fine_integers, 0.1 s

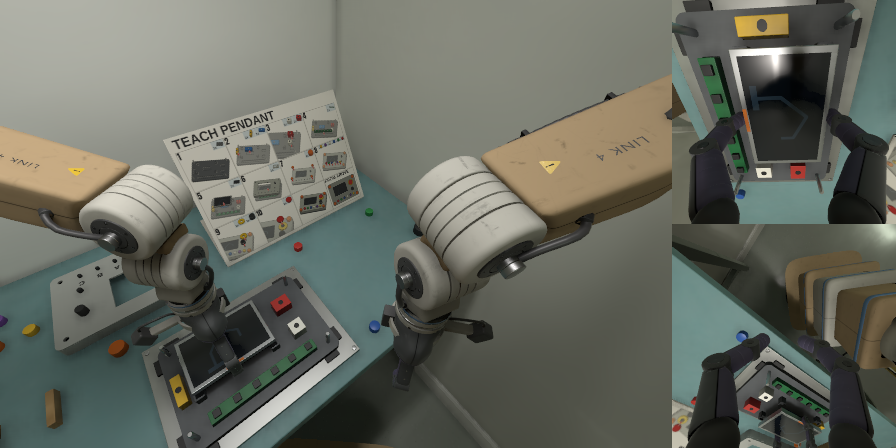R 269 -81 101, 0 0 -100, -99 17 0, 32, tips 0 -25 146, 0 24 147. L 289 213 58, -1 -1 -100, 76 65 -1, 89, tips 0 55 146, 0 -51 147. Base. Camera 100 7 563, 69 5 -72, 7 -100 0
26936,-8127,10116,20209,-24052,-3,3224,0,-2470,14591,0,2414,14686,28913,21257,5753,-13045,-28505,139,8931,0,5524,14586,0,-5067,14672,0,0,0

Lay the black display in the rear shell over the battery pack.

26929,-8150,10116,20211,-24053,-5,3233,0,-2421,14598,0,2426,14681,28843,21238,4806,-12950,-28533,165,7441,0,2998,14437,0,-1362,14074,-1,-2,-5
